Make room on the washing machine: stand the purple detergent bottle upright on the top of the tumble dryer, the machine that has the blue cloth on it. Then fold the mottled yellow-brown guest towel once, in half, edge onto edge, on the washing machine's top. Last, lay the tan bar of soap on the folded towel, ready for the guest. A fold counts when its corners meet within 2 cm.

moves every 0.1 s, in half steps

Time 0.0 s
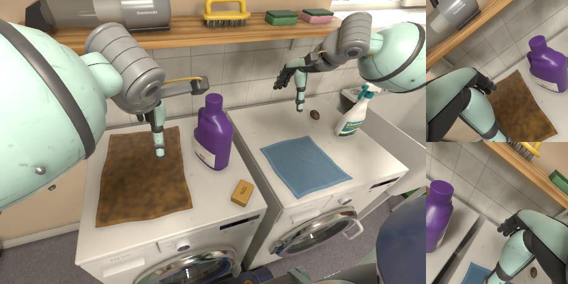C545 R559581374501600499469501595096t515488623i521606624m504606625r487607622e645559336 L475575323500600500531500405096t515512623i521394624m504394625r487393622e440530225

R502500496 L502500496
R499498497500500504500t500503501i500497501m500496500r500496500 L502498496
R494498499498502510500t500505501i500495501m500495500r500495500
R486500502497504516500m500495500r500495500
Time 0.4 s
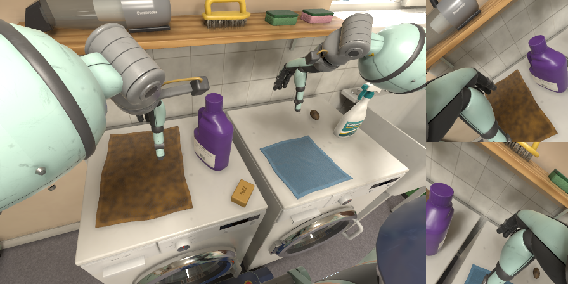C545 R558581374496600498470501595095t515492624i521601625m504602625r488602622e646560336 L475575323500600499531500405096t515512623i521394624m504394625r487393622e440530225

R479502503497508525500t500504500i500496500m500495500r500496500
R473504505496508531500t500505501i500497500m500499500
R471504506496508538500t500512502i500493501m500497500
R470504508495510540500t500503500i500499500m500499500
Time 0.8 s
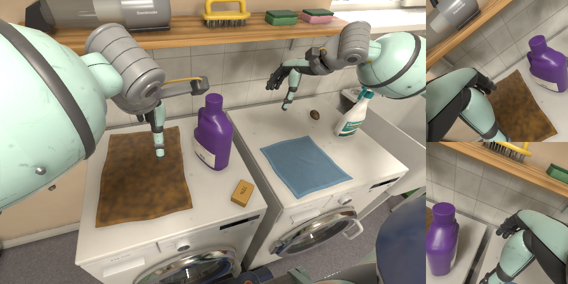C545 R551582376473596497476497597082t515500626i521595626m504599625r488599622e647565337 L475575323500600499531500405096t515512623i521394624m504394625r487393622e440530225

R470506508495510540500t500497499i500502500
R468506507495510540500
R468506507495510540500
R468506507495510540500
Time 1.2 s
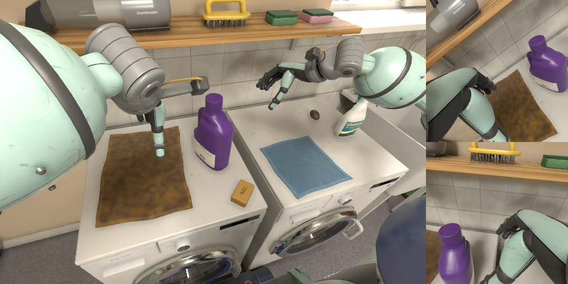C545 R543583378447585496485495599088t515496624i521599626m504598625r488599622e650571337 L475575323500600499531500405096t515512623i521394624m504394625r487393622e440530225

R468506507495510540500
R468506507493510539500
R469506505493510539500
R467508505496510538500
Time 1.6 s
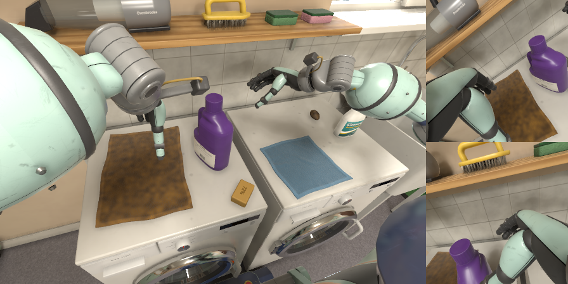C545 R535584380426567497494497600088t515495624i521599626m504598625r488599622e651579338 L475575323500600499531500405096t515512623i521394624m504394625r487393622e440530225

R466508506496510538500
R469508505496508538500
R472506504496508533500e482542511
R477504502496506527500e480532510
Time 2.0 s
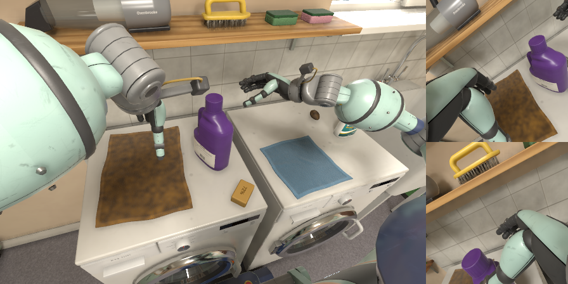C545 R528586382412547501501499600088t515495624i521599626m504598625r488599622e650587339 L475575323500600499531500405096t515512623i521394624m504394625r487393622e440530225

R482502501498506519500
R489502499499504511500
hold
R501498498499500502500
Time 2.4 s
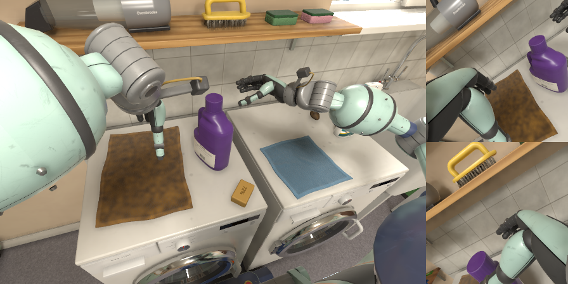C545 R526586383409541503503500600088t515495624i521599626m504598625r488599622e648590340 L475575323500600499531500405096t515512623i521394624m504394625r487393622e440530225

hold
Rt500501500
R493502497t500505500i500497500m500496500r500496500
R479510497t500506500i500496500m500495500r500495500
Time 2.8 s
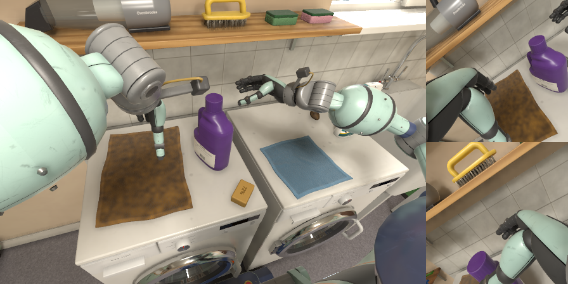C545 R525586383409541502503500600083t515499624i521597626m504596625r488597622e648591340 L475575323500600499531500405096t515512623i521394624m504394625r487393622e440530225

R463518498i500496500m500495500r500495500
R450524499i500496500r500497500
R441526499t500505500i500498500
R439528498t500500501
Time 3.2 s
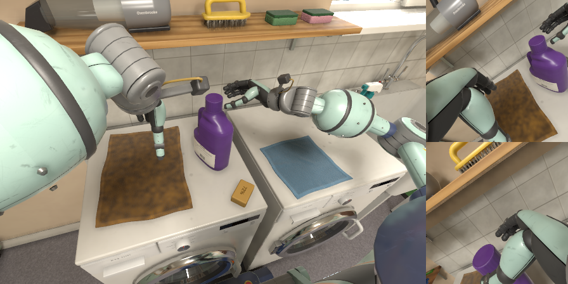C545 R515592383409541502502500600074t515503624i521593626m504593625r488593622e639593344 L475575323500600499531500405096t515512623i521394624m504394625r487393622e440530225

R448524498t500499500
R461518498
R479508497
R493502497
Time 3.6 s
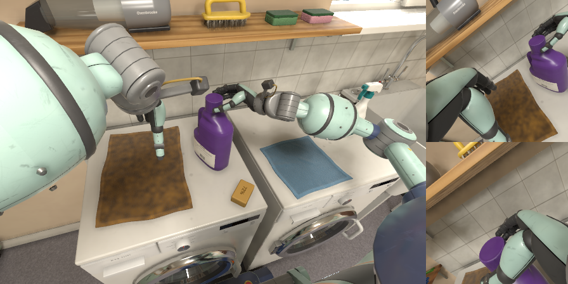C545 R508595383409541502502500600076t515501624i521593626m504593625r488593622e631596346 L475575323500600499531500405096t515512623i521394624m504394625r487393622e440530225

hold
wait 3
R503498495
hold
hold
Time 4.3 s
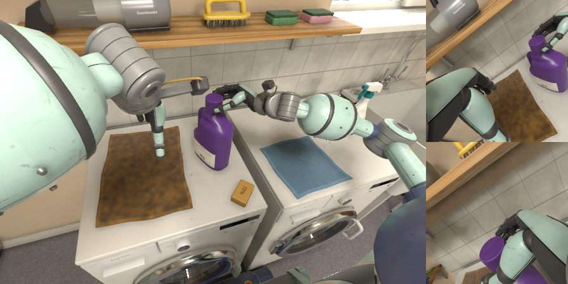C545 R508595383409541502503500600076t515501624i521593626m504593625r488593622e631596346 L475575323500600499531500405096t515512623i521394624m504394625r487393622e440530225

R500498496
hold
Rt500501500i500501500
Rt500505500i500497500m500496500r500496500
Rt500506500i500496500m500495500r500495500
Rt500505500m500495500r500495500
Rt500505500i500496500m500495500r500495500
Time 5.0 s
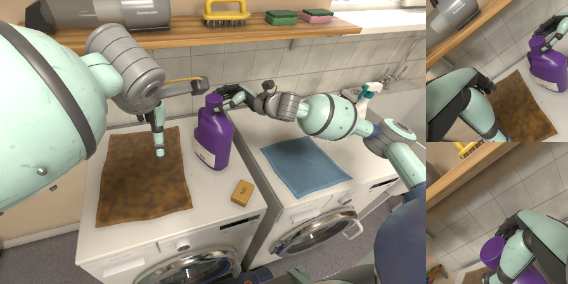C545 R508595383409541502503500600068t515507624i521589626m504589625r488588622e631596346 L475575323500600499531500405096t515512623i521394624m504394625r487393622e440530225

Rt500505500i500496500m499500500r500495500
Rt500505500i500496500m500501500r500495500
Rt500505500i500501500r500495500
Rt500504500r500495500
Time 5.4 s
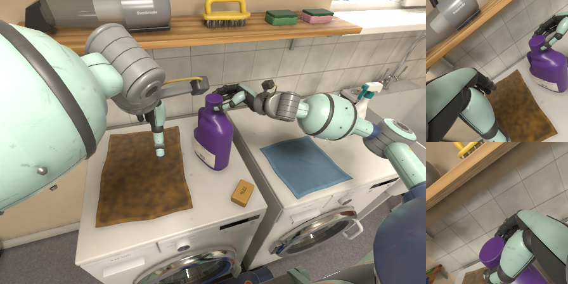C545 R508595383409541502503500600061t515512624i521587626m504589625r488583622e631596346 L475575323500600499531500405096t515512623i521394624m504394625r487393622e440530225

Rt500504500r500501500
Rt500503500r500501500
Rt500503500i500501500
Rt500503500
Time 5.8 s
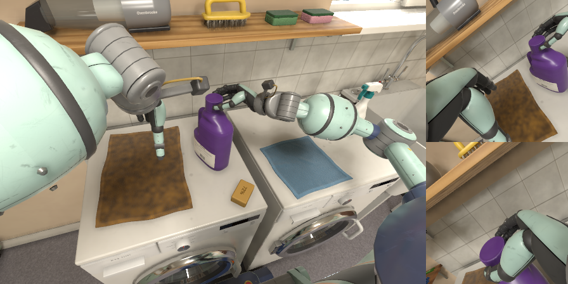C545 R508595383409541502503500600057t515517624i521589626m504589625r488584622e631596346 L475575323500600499531500405096t515512623i521394624m504394625r487393622e440530225

Rt500503500
Ri500501500
Rt500502500
Rt500502500
Rt500499500r500501500
Rt501513497i500492500m500495499r500499500
Rt502527492i500483499m500491499r500496500
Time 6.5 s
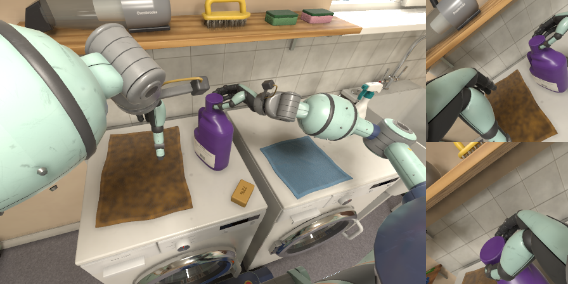C545 R508595383409541502503500600052t516521624i521588626m504588625r487584622e631596346 L475575323500600499531500405096t515512623i521394624m504394625r487393622e440530225

Rt503535488i499479499m500488499r500494499
hold
Rt503535488i499478498m500487498r500494499
hold
Rr501494500
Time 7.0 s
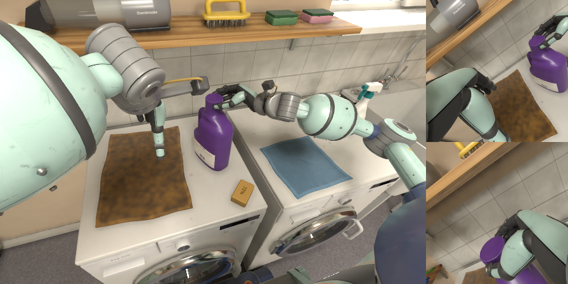C545 R508595383409541502502500600050t515521624i520587626m503587625r487583621e631596346 L475575323500600499531500405096t515512623i521394624m504394625r487393622e440530225

Ri500479498r501494500
hold
R503488499
R506472501
